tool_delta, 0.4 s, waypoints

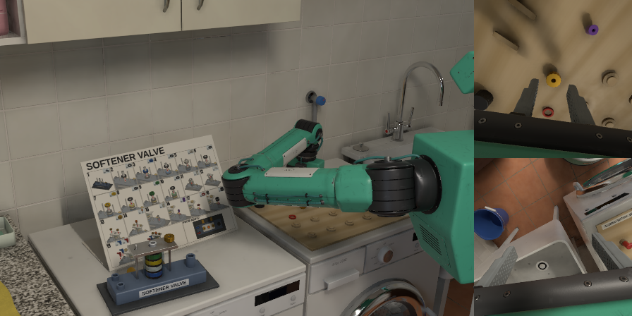R 820 653 1759, 0 100 0, -97 0 -26, 110. L 231 805 1756, 0 100 1, 85 0 -53, 42. Base. Camera 869, 1 37 93, 100 -2 0

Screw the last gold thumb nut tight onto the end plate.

R500500500500500500500 L498501537499500500500 B500500500
